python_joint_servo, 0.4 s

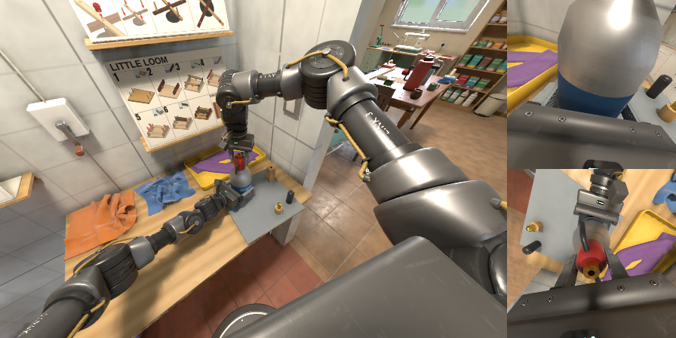R joints 108 13 -118 76 -71 22 8, 611 -164 217, 0 0 -100, 58 82 0, 48. L joints 50 3 -88 60 8 6 -126, 616 -174 65, 46 -87 -17, -89 -46 0, 92. Torso joints 790. Base. Head -22 45. Camera 125 -30 669, 66 -26 -70, -37 -93 0
right.servo_j([1.878, 0.225, -2.058, 1.320, -1.237, 0.390, 0.133])
right.gripper.move(0.048)
left.servo_j([0.867, 0.052, -1.534, 1.046, 0.136, 0.097, -2.193])
left.gripper.move(0.092)
torso.move(0.790)
base.move(0.000, 0.000, 0.000)
head.move(-0.379, 0.781)

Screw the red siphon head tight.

right.servo_j([1.866, 0.225, -2.029, 1.309, -1.267, 0.374, 0.459])
right.gripper.move(0.045)
left.servo_j([0.868, 0.052, -1.534, 1.046, 0.134, 0.094, -2.193])
left.gripper.move(0.080)
head.move(-0.381, 0.780)
